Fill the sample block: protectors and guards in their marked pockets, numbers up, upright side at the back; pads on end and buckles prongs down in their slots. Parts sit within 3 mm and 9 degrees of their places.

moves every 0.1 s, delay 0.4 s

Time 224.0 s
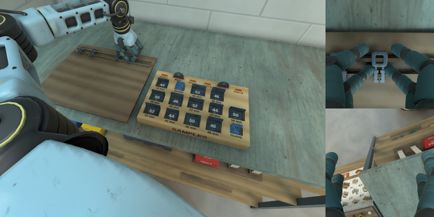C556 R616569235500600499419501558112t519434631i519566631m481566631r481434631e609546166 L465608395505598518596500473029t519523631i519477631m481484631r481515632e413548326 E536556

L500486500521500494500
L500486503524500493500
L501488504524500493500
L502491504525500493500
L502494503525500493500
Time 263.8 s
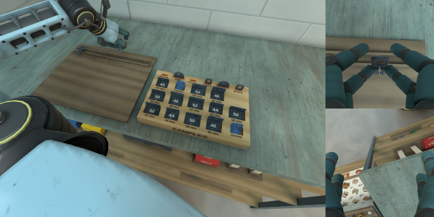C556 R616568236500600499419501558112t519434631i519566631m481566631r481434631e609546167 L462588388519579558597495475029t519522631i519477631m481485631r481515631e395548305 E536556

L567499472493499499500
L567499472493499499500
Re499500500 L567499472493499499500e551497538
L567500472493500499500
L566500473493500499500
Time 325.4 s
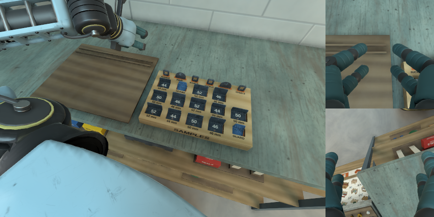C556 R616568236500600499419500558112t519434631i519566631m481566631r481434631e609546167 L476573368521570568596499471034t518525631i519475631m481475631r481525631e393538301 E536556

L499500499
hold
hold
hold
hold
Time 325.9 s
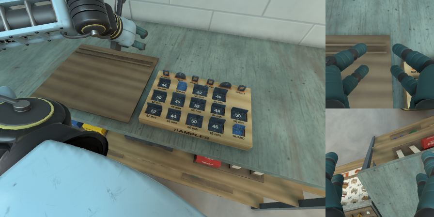C556 R616568236500600499419500558112t519434631i519566631m481566631r481434631e609546167 L476573368521570569596499471034t518525631i519475631m481475631r481525631e393538301 E536556

hold
hold
hold
hold
hold
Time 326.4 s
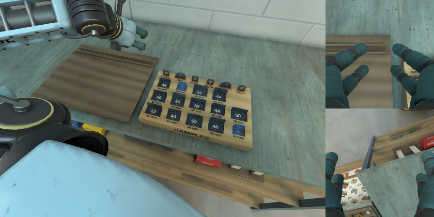C556 R616568236500600499419500558112t519434631i519566631m481566631r481434631e609546167 L476573368521570568596499471034t518525631i519475631m481475631r481525631e393538301 E536556

done
